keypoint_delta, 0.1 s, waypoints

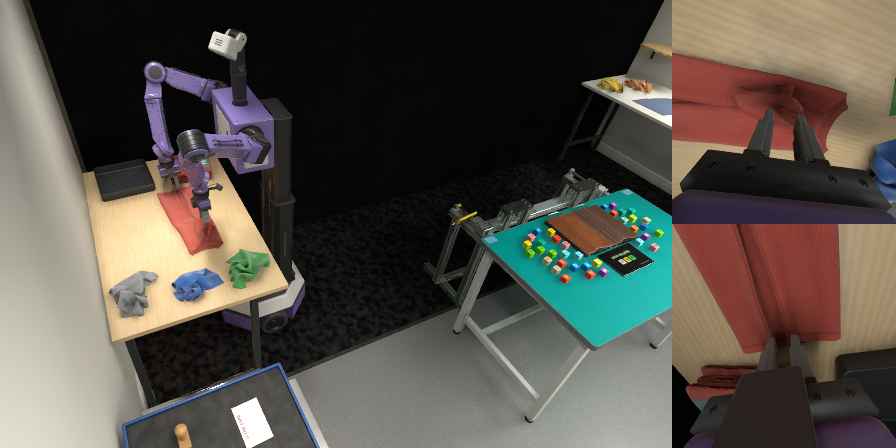R -690 1362 1800, 8 100 4, -89 9 -45, 20. L -481 1332 1536, 0 100 0, 51 0 -86, 30. Base. Camera 2219, 5 65 76, 100 -8 0

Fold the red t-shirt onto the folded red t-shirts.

L510507501509500507490500493 B500500500
